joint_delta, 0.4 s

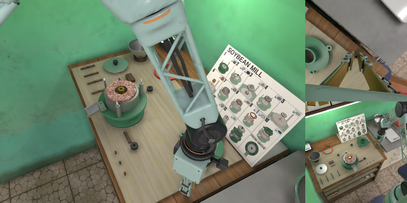R joints 16 46 111 0 23 43, 725 -198 64, 0 0 -100, -85 -52 0, 17. Torso joints 230. Base. Camera 463 -462 835, 31 62 -72, 90 -44 0

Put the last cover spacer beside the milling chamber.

R497487504500509503490 B500500500
